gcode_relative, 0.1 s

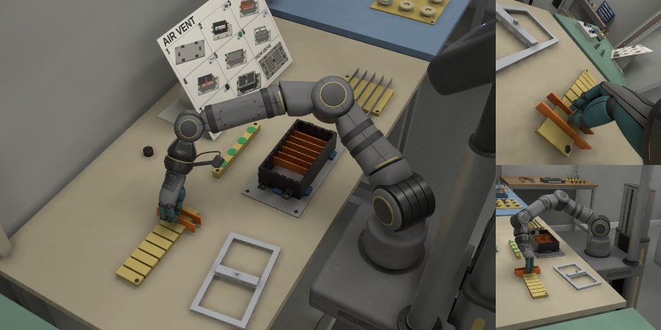R 511 203 889, 0 0 -100, 0 100 0, 1, tips 13 32 105, 20 45 106, 6 45 106. Base. Camera -81 847 1922, 37 -60 -71, -86 -51 -2

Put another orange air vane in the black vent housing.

G91 G1 X0.0 Y0.0 Z6.9 A0.0 B0.0 C0.0 S0.0
